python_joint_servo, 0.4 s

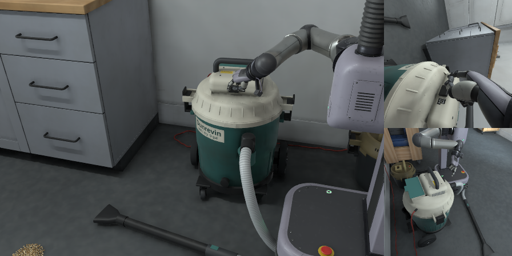R joints 78 64 94 136 34 108 -117, 420 -230 593, -4 -54 -84, 99 -15 5, 0, tips 27 65 79, 24 92 102, 5 34 54, -9 32 49. Torso joints 407. Camera 170 1067 1240, 28 -80 -52, -95 -31 -4
arm.servo_j([1.361, 1.113, 1.639, 2.377, 0.599, 1.893, -2.044])
arm.gripper.move(0.000)
arm.move_thumb(0.027, 0.065, 0.079)
arm.move_index(0.024, 0.092, 0.102)
arm.move_middle(0.005, 0.034, 0.054)
arm.move_ring(-0.009, 0.032, 0.049)
torso.move(0.407)

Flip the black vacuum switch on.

arm.servo_j([1.415, 1.087, 1.719, 2.337, 0.792, 1.881, -2.068])
arm.move_thumb(0.028, 0.066, 0.080)
arm.move_middle(0.004, 0.033, 0.054)
